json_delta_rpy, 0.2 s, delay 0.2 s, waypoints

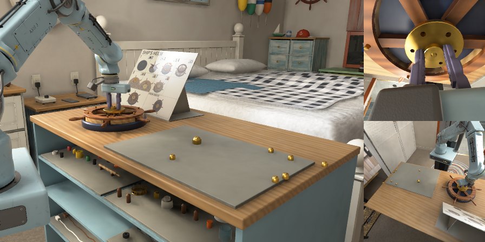R 510 424 70, 0 0 -100, 64 -77 0, 27. Base. Camera 95 -767 332, 51 82 -25, 85 -53 1

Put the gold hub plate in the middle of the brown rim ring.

{"arm": {"position": {"x": 0.2, "y": 0.1, "z": -6.9}, "rotation": {"roll": -0.1, "pitch": -0.1, "yaw": 0.0}, "grip": 0.00}, "base": {"forward": 0.1, "left": 0.0, "turn_left": 0.0}}
